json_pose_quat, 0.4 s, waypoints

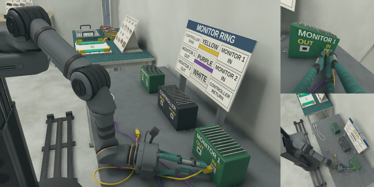R 592 -499 48, 90 -43 -8, -12 -44 89, 17. Base. Camera 267 -932 560, 25 86 -45, 96 -28 0
{"arm": {"position": [0.592, -0.499, 0.048], "rotation": [0.473, 0.696, 0.240, 0.484], "gripper": 0.017}, "base": [0.000, 0.000, 0.000]}

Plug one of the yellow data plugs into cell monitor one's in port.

{"arm": {"position": [0.607, -0.497, 0.048], "rotation": [0.470, 0.695, 0.244, 0.486], "gripper": 0.000}}
